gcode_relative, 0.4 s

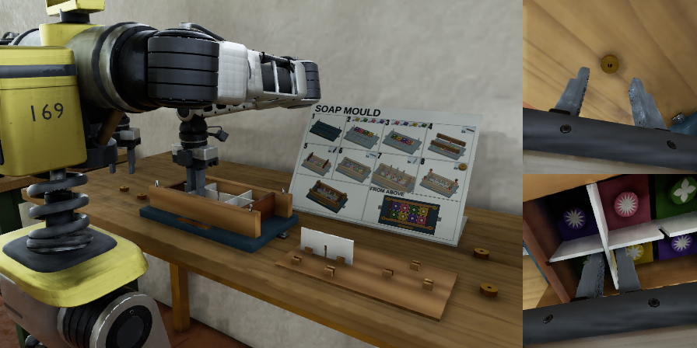R 344 57 903, 0 -1 -100, 0 -100 1, 16. L 352 366 909, 0 0 -100, 49 -87 0, 48. Base. Camera -335 -616 1233, 78 55 -29, 57 -82 0

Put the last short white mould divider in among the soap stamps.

T1 G91 G1 X-0.3 Y-11.9 Z26.9 A0.2 B-0.1 C2.8 S15.8
